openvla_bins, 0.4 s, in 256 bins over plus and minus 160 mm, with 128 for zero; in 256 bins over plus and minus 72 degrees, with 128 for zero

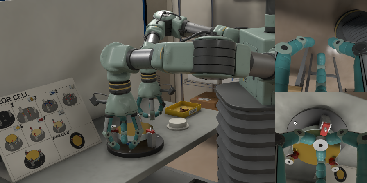R 52 103 1521, 6 96 27, -82 20 -53, 20, tips 0 -19 132, 16 8 132, -15 8 132. L -37 144 1110, 6 96 27, -2 -27 96, 29, tips 0 23 146, 20 -11 147, -19 -11 147. Base. Camera 647, -6 -96 -27

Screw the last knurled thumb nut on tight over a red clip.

127 137 128 128 124 127 9 128 126 128 130 129 129 126 128 129 128 128 128 128 128 128 53 128 128 128 128 128 128 128 128 128 128 128 128
